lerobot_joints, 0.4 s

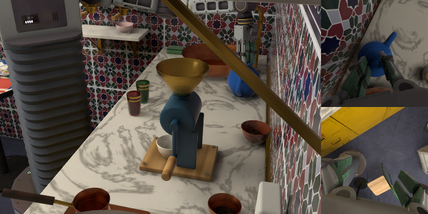R joints -18 113 26 117 -68 85 -145, 464 -371 284, 0 0 -100, 0 -100 0, 112. L joints 51 64 -30 58 66 -91 -17, 602 712 155, 18 0 -98, 0 -100 0, 34. Torso joints 431. Camera 1626 -281 669, -77 43 -47, 49 87 -1
{"right_j1.pos": -18.2, "right_j2.pos": 112.8, "right_j3.pos": 25.6, "right_j4.pos": 117.0, "right_j5.pos": -68.2, "right_j6.pos": 85.2, "right_j7.pos": -145.2, "right_grip.pos": 100, "left_j1.pos": 51.2, "left_j2.pos": 64.2, "left_j3.pos": -29.7, "left_j4.pos": 58.1, "left_j5.pos": 66.4, "left_j6.pos": -91.3, "left_j7.pos": -17.1, "left_grip.pos": 31, "t1.pos": 430.8}

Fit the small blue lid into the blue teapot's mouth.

{"right_j1.pos": -18.2, "right_j2.pos": 112.8, "right_j3.pos": 25.6, "right_j4.pos": 117.0, "right_j5.pos": -68.2, "right_j6.pos": 85.2, "right_j7.pos": -145.2, "right_grip.pos": 100, "left_j1.pos": 51.5, "left_j2.pos": 64.4, "left_j3.pos": -29.6, "left_j4.pos": 58.5, "left_j5.pos": 66.4, "left_j6.pos": -91.8, "left_j7.pos": -16.9, "left_grip.pos": 38, "t1.pos": 430.9}
